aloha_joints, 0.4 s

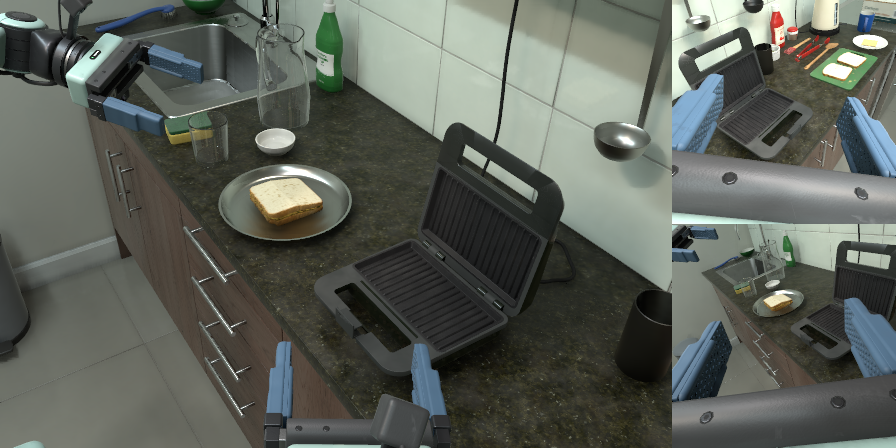R joints 8 -20 -16 123 68 75 66, 296 -187 1226, 52 85 -8, 85 -52 -3, 94. L joints -21 -15 -48 102 56 73 63, 345 293 1237, 62 -76 -18, -78 -58 -24, 94. Torso joints 322. Camera 92 -478 1630, 43 67 -60, 84 -54 1
[-0.359, -0.265, -0.838, 1.789, 0.984, 1.274, 1.091, 1.00, 0.148, -0.351, -0.283, 2.153, 1.192, 1.311, 1.154, 1.00, 0.322]

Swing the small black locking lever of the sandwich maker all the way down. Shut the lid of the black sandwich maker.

[-0.320, -0.210, -0.630, 1.928, 0.944, 0.872, 1.305, 1.00, 0.068, -0.124, -0.157, 2.091, 1.415, 1.007, 1.043, 1.00, 0.322]
